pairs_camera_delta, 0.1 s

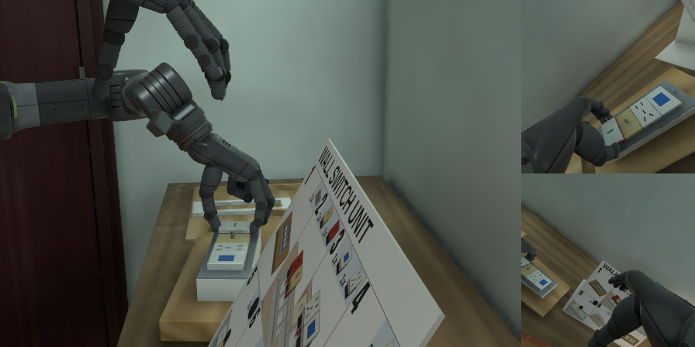R -102 -87 682, 2 97 26, 100 -3 4, 96, tips 15 -12 123, 21 106 124, 4 106 125, -13 107 122, -28 104 102. L -38 75 1023, 2 97 25, -100 0 8, 41, tips 15 -19 124, 24 -75 125, 7 -75 125, -10 -43 55, -22 -42 50. Base. Camera 422, -3 -97 -26

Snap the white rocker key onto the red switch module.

R: position x=-1 y=+0 z=+0 rotation rx=+0.0 ry=+0.0 rz=-0.1 | L: position x=+0 y=-1 z=+0 rotation rx=+0.0 ry=+0.0 rz=-0.1 grip=+1 thumb thumb_x=+0 thumb_y=+1 thumb_z=+0 index index_x=+0 index_y=-1 index_z=+0 middle middle_x=+0 middle_y=-1 middle_z=+0 ring ring_x=+0 ring_y=+1 ring_z=+1 little little_x=+1 little_y=+1 little_z=+1 | base forward=+0 left=+0 turn_left=+0.0
